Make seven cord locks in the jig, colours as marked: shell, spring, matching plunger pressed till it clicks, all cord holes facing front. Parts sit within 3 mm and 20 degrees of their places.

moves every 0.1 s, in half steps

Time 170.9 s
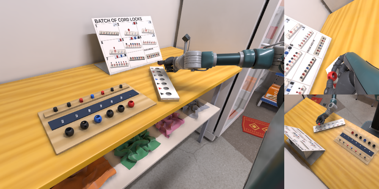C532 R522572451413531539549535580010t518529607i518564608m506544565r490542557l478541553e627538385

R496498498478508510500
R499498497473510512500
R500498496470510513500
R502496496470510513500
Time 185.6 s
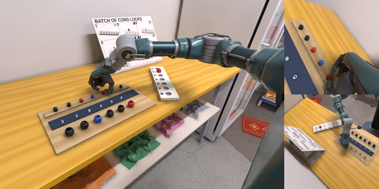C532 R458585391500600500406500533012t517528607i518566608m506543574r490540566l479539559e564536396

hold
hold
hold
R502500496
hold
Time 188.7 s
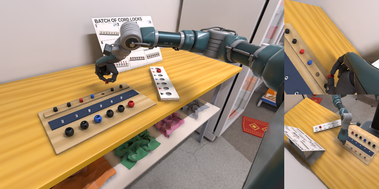C532 R464573396499600500413499549001t517534606i519556608m507544564r490541557l479540552e568531397

R534488526501536498500
R536490527501538498500m500501499r500501499l500501499
R536490527500538500500
R534492528500536500500
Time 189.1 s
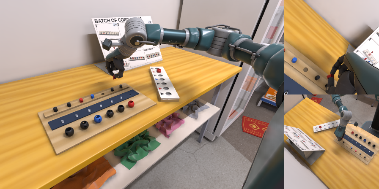C532 R471571402499600500430500572002t517534606i519556608m507545563r490542556l478542551e572529398

R531496529501536498500
R531500529501536498500
R532500527500536500500
R530500526500536500500
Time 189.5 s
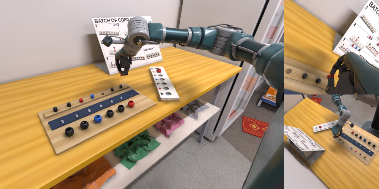C532 R478571409499600500453500588002t517534606i519556608m507545562r490542556l478542551e574529398

R530500526501536498500
R530500526501536498500
R534500528500536500500
R534498528500538500500
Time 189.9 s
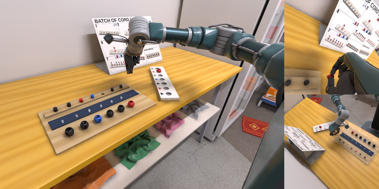C532 R485571416499600500478500598002t517534606i519556608m507545562r490542556l478542551e575528398

R534498526501538498500
R533498525501536498500
R531500524500536500500
R531498524500536500500
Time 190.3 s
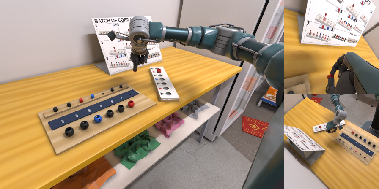C532 R493571422499600500507500600002t517534606i519556608m507545562r490542556l478542551e575528398

R532498527501536498500
R532498527501536498500
R532500527500536500500
R532500527500536500500e497492501
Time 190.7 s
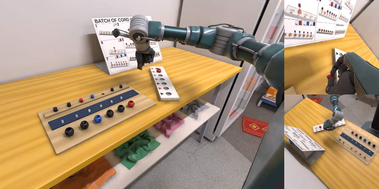C532 R500571428499600500534501594002t517534606i519556608m507545562r490542556l478542551e575528398

R534498526501538498500
R534496526501536498500
R534498528500536500500
R534498528500536500500
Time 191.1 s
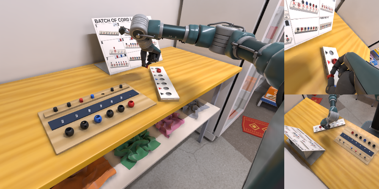C532 R507571435499600500558500581002t517534606i519556608m507545562r490542556l478542551e574527398

R534498528500536500500
R533498525501536498500
R533500525501538498500
R536500529502536501500
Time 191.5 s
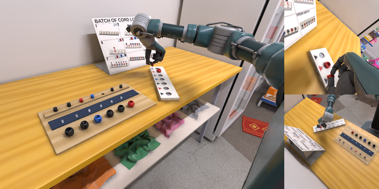C532 R514571441500600500579500562002t517534606i519556608m507545562r490542556l478542551e573528398

R542498538502532501500
R542498538500524500500
R537498531501512498500
R524498519
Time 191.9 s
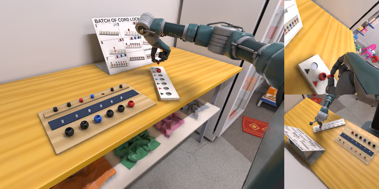C532 R523571449500600500588500547002t517534606i519556608m507545562r490542556l478542551e574527398

hold
hold
hold
hold
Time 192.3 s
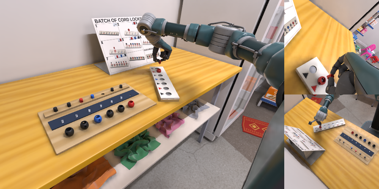C532 R524571451500600500588500547002t517534606i519556608m507545562r490542556l478542551e574527398

R501498498500494500500
R502498496500486500500
R502498496500478500500
R501500498500474500500
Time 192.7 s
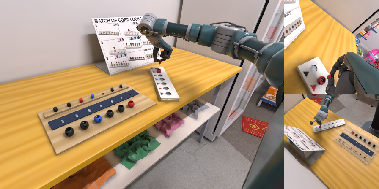C532 R524571451500600500583500555002t517534606i519556608m507545562r490542556l478542551e577527398

R501500498499476502500
R501498498499482502500
hold
Re504484500
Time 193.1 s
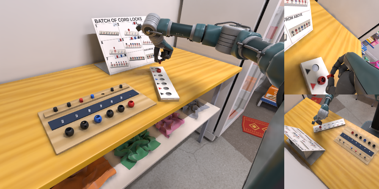C532 R524571451499600500575501566002t517534606i519556608m507545562r490542556l478542551e581527398

Re503484499
R502498496
hold
hold
hold
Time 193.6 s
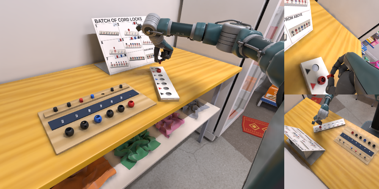C532 R524571451499600500575501566002t517534606i519556608m507545562r490542556l478542551e581525398

R501498498500492500500
R501498498503486499500
R501498498502478501500
R500500496500472500500
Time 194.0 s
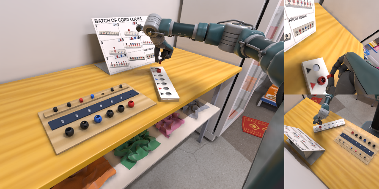C532 R524571451499600500568500573002t517534606i519556608m507545562r490542556l478542551e584525398

R502500496500470500500
R499498497500470500500
R499498497500476500500
R499498497500482500500
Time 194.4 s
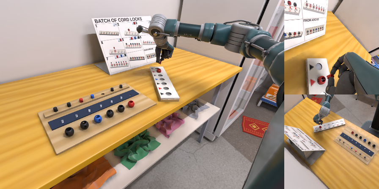C532 R524571451500600500552500586002t517534606i519556608m507545562r490542556l478542551e589525398

hold
hold
hold
R500502496500508500500
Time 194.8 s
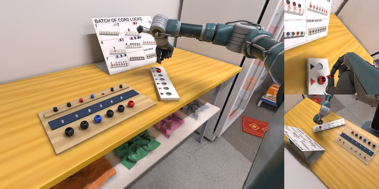C532 R524571451500600500548500588002t517534606i519556608m507545562r490542556l478542551e590525398

R500508496501516498500
R499510497499526497500
R500508496500532496500
R498508495500534496500
